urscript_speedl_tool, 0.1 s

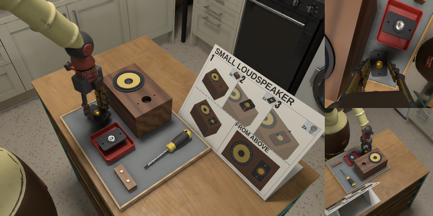R -239 741 667, 0 100 0, -51 0 -86, 55. Camera 803, 0 74 67, 100 0 0

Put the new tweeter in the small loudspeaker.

speedl(in_tool([0.011, -0.003, -0.238, 0.00, 0.00, -0.79]), a=5)
rq_move(163)
